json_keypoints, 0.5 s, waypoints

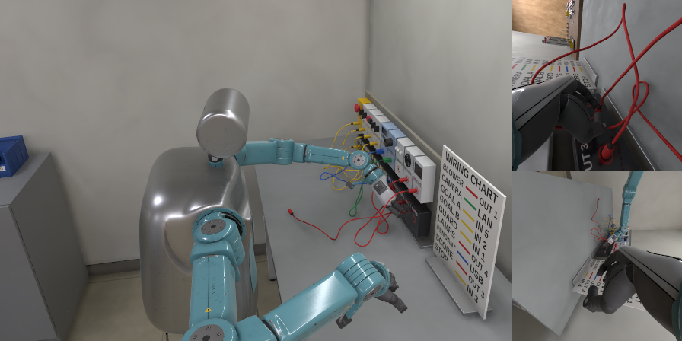R 441 -341 229, 67 0 -74, -1 100 0, 15, tips 17 26 106, 17 68 108, 6 43 74. L 661 216 69, 62 0 -79, 0 100 0, 2, tips 18 -34 107, 19 -57 109, 6 -45 63. Base. Camera 131 -1076 921, 4 90 -44, 99 -9 -9
{"right": {"points": [360.5, -341.5, 317.6, 441.2, -358.2, 228.6, 441.0, -323.6, 228.7], "thumb": [17.3, 25.9, 106.2], "index": [17.2, 67.9, 107.7], "middle": [6.1, 43.0, 73.8]}, "left": {"points": [587.3, 216.6, 164.0, 661.4, 227.4, 69.5, 661.3, 205.0, 69.5], "thumb": [17.6, -33.5, 107.0], "index": [19.1, -56.5, 108.7], "middle": [6.4, -45.2, 62.8]}, "base": [0.0, 0.0, 0.000]}

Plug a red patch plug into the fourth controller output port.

{"right": {"points": [360.6, -341.6, 317.5, 441.3, -358.4, 228.6, 441.1, -323.6, 228.6], "thumb": [17.2, 25.8, 106.3], "index": [17.4, 68.0, 107.6], "middle": [6.1, 43.3, 73.2]}, "left": {"points": [595.9, 217.1, 164.8, 670.1, 226.7, 70.4, 670.0, 206.7, 70.5], "thumb": [18.9, -44.4, 101.6], "index": [20.8, -46.5, 103.0], "middle": [6.4, -45.0, 62.1]}, "base": [0.0, 0.2, 0.000]}
